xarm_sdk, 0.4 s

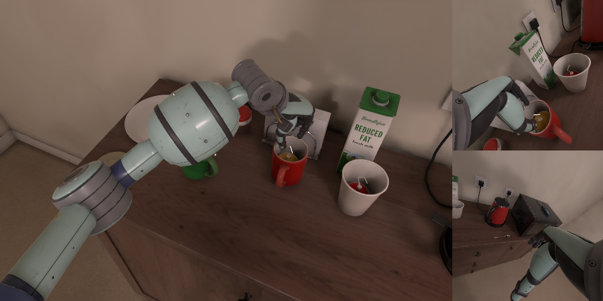R 454 6 1259, 0 0 -100, 100 0 0, 96, tips 15 -12 123, 21 106 124, 4 106 125, -13 107 122. L 592 609 988, -1 0 -100, -96 -28 1, 21, tips 15 -22 125, 15 -71 125, 6 -44 74, -10 -40 66. Camera 302 171 1561, 19 61 -77, 95 -33 -2
right.set_servo_cartesian([453.6, 6.3, 1259.4, 180.0, 0.2, 90.0])
right.set_gripper_position(850)
right.move_thumb(14.9, -11.9, 123.1)
right.move_index(21.1, 105.6, 124.2)
right.move_middle(3.9, 106.2, 125.3)
right.move_ring(-12.6, 106.7, 121.6)
left.set_servo_cartesian([591.8, 608.9, 988.4, 179.6, 0.0, -73.6])
left.set_gripper_position(184)
left.move_thumb(15.2, -21.7, 124.5)
left.move_index(15.2, -71.3, 125.2)
left.move_middle(6.5, -43.7, 73.8)
left.move_ring(-9.9, -40.0, 65.6)

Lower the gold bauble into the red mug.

right.set_servo_cartesian([453.5, 6.2, 1259.4, 180.0, 0.1, 90.0])
left.set_servo_cartesian([562.8, 588.9, 1060.1, 179.6, 0.0, -73.6])
left.set_gripper_position(182)
left.move_thumb(15.2, -21.6, 124.5)
left.move_index(15.2, -71.5, 125.1)
left.move_middle(6.5, -43.7, 73.0)
left.move_ring(-9.9, -40.2, 65.1)
